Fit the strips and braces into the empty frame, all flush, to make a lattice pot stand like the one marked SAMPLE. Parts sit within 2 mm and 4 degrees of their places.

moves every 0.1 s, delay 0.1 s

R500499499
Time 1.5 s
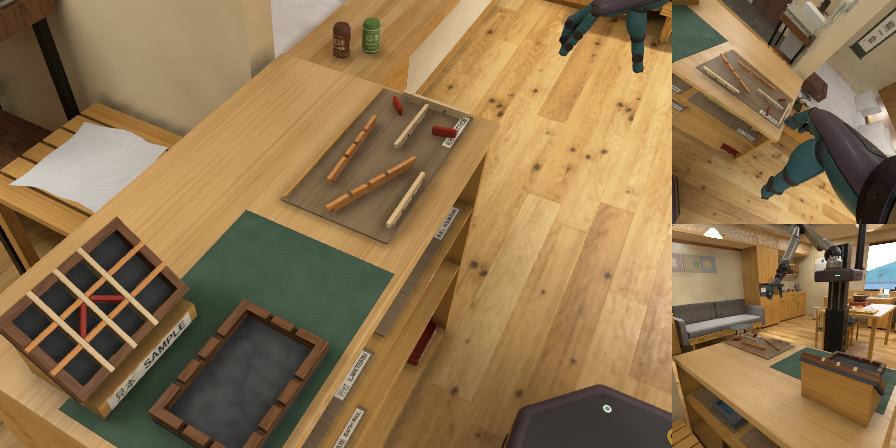C547 R611637474500600500412500547096t515488623i521606624m504606625r487607622l472604602e674512434

B504500500
B515502500
B530503499
R496501500 B543504499
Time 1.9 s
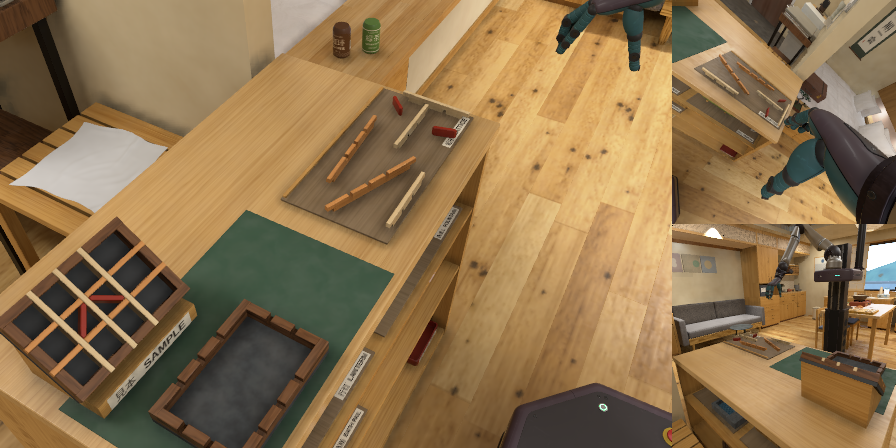C547 R606637476500600500412500547096t515488623i521606624m504606625r487607622l472604602e668511436

B553505499
B559506499
B560507499
B557506499
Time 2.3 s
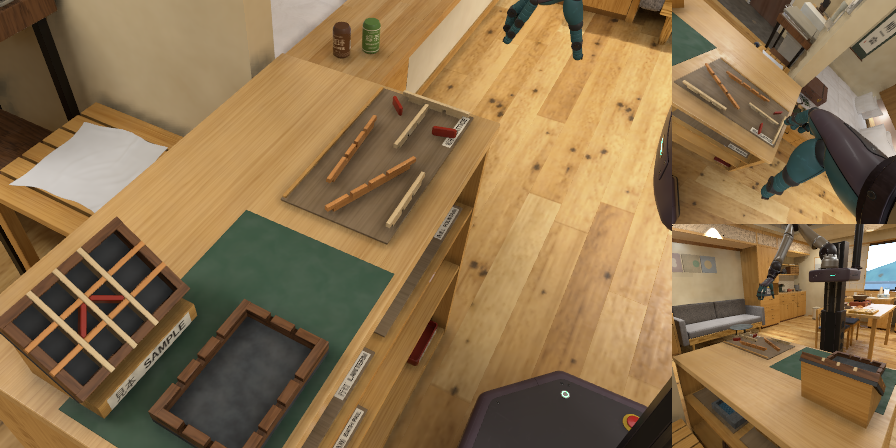C547 R583637486500600500412500547096t515488623i521606624m504606625r487607622l472604602e646511445

B549505499
B539504499
B526503500
B512501500
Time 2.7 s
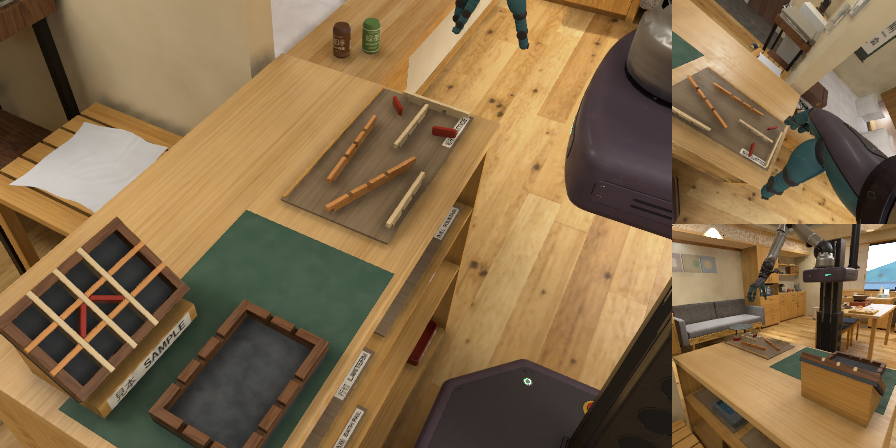C547 R566637493500600500412500547096t515488623i521606624m504606625r487607622l472604602e629511451

hold
hold
hold
hold
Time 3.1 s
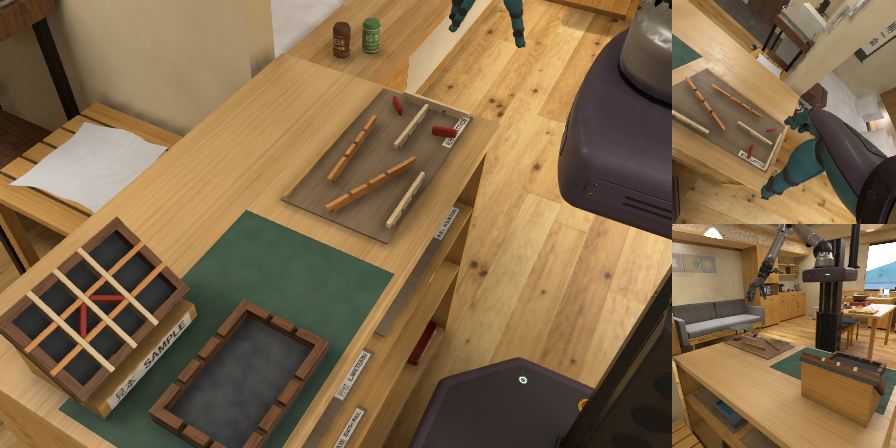C547 R567637493500600500412500547096t515488623i521606624m504606625r487607622l472604602e629511452

hold
hold
hold
hold
R500504499e500504500
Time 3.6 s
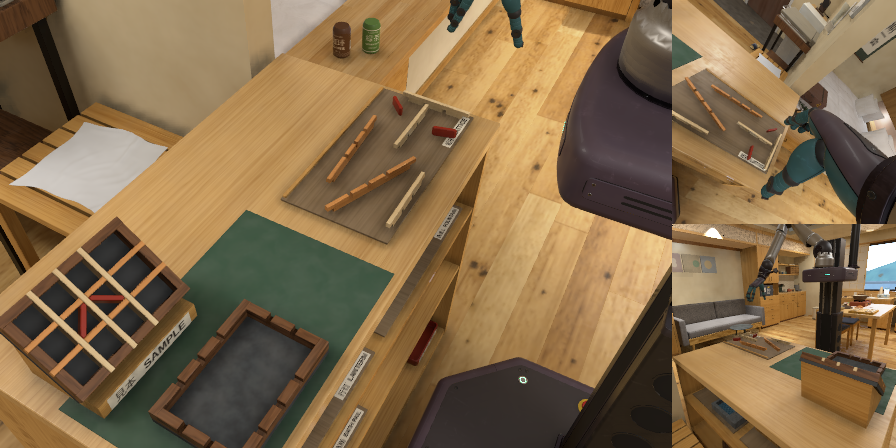C547 R566637493500600500412500547096t515488623i521606624m504606625r487607622l472604602e629511452

R500511499e500512500
R500520499e501521501
R500528499e505530503
R500531499e506533504
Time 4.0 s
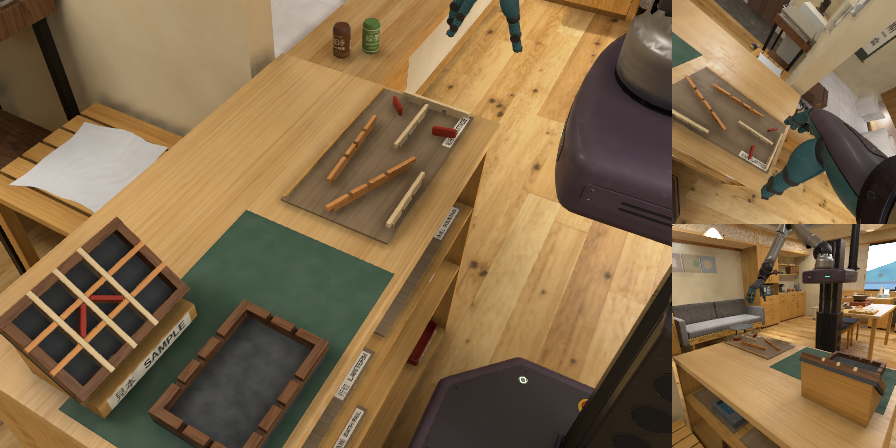C547 R566641493500600500412500547096t515488623i521606624m504606625r487607622l472604602e629517452

R500529499e504531502
R500527499e501528500
R500526499e500527499
R500524499e497524498
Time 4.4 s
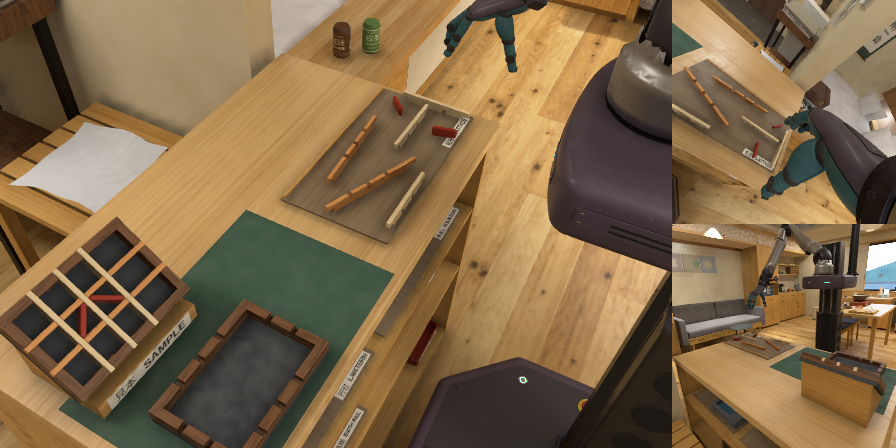C547 R566651493500600500412500547096t515488623i521606624m504606625r487607622l472604602e630527453

R500517499e493516496
R500509499
hold
hold
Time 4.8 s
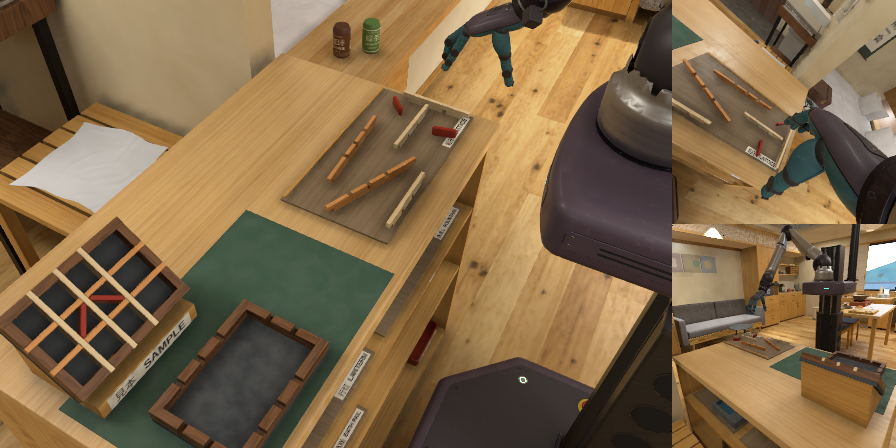C547 R566657493500600500412500547096t515488623i521606624m504606625r487607622l472604602e629531452

hold
hold
Ri501500500r500494501l500499500
Ri502500500m501500500r500467498l502482507
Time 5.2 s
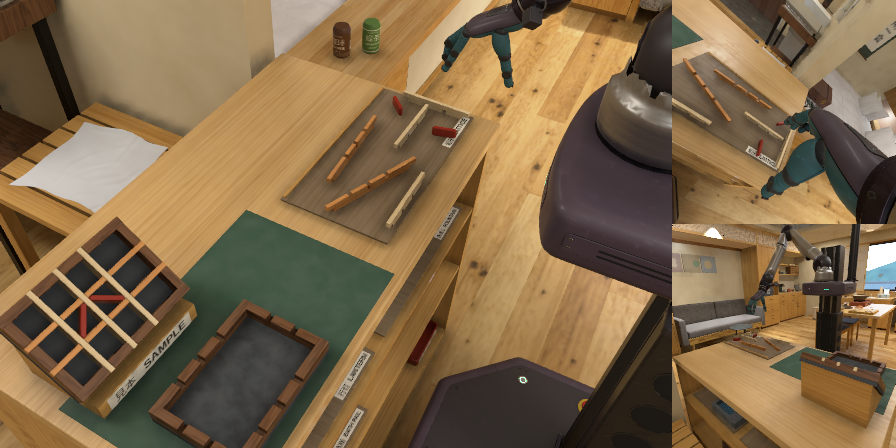C547 R566657493500600500412500547096t515488623i521606624m504606625r487606622l472604602e629531452

Rm502500500r502438474l505451500
Ri502500500r502445453l507438474
Rr503469452l505456455
Rl503484459
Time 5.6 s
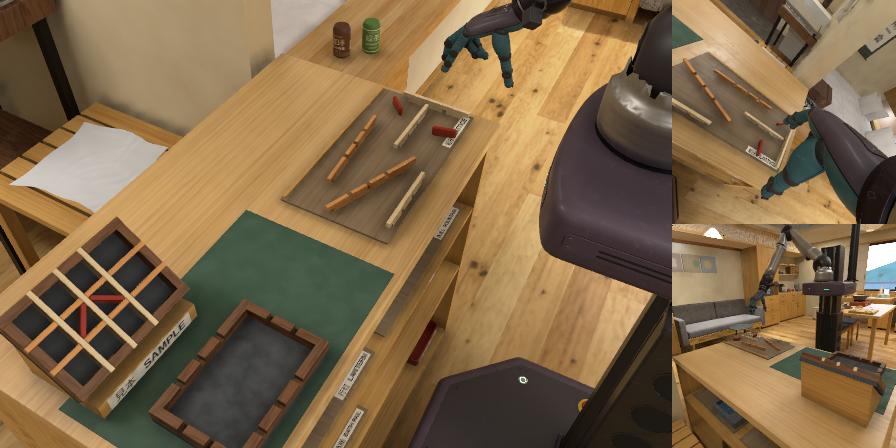C547 R566657493500600500412500547096t515488623i524605624m506606625r490541579l478539581e629531452

Rr500499491l500499480
Rr500500498
R499500498t500501500i500499500m500499500r501500498l501500498
R497502497500501500500l501501499
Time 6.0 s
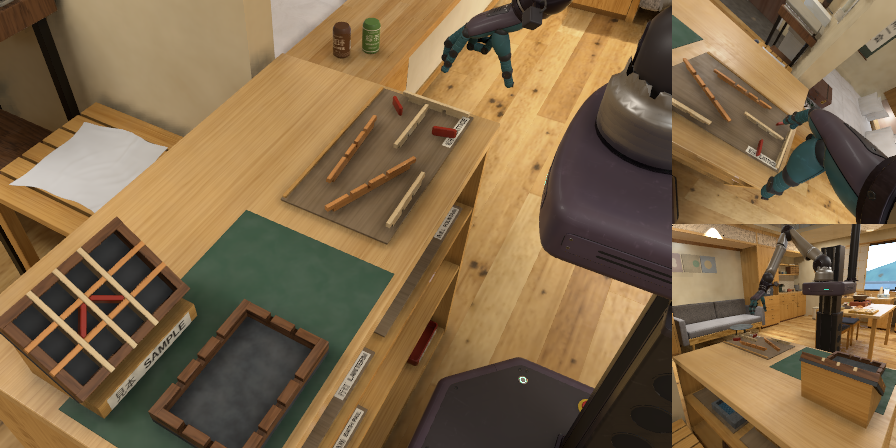C547 R566657493500600500412500547096t515488623i524605624m506606625r490539570l478538561e629531452

R494505494500502500500t500503501i500496501m500498500r500501496l501501499
R490508492500503500500t500503501i500498501m500496500
R485512489500504500500t500508501i500493501m500495500
R480515485500505500500m500495500
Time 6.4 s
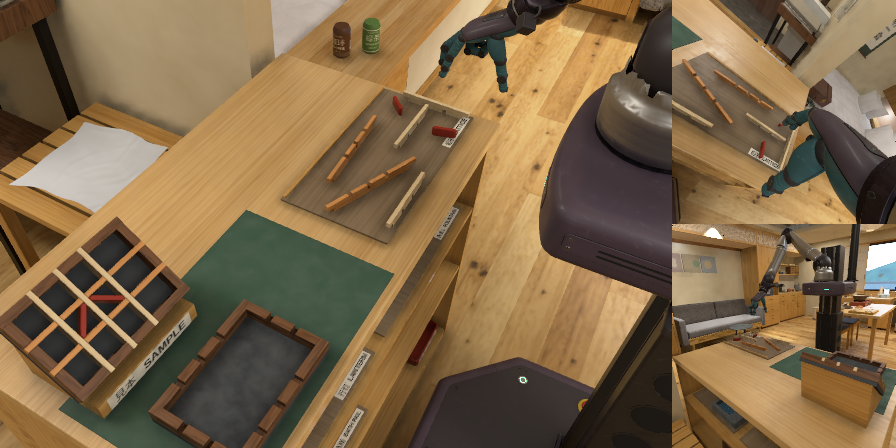C547 R563660491500600500413500550094t515493624i524601626m506602625r490540566l479539560e636538454

R474518481500506500500t500511500i500489500m500488500
R469520477500508500500t500509501i500498500m500495500l500500499
R464522475501510500500t500502500i500499500l500499500e525590519
R459524472501511500500t500511500i500490500m501490500
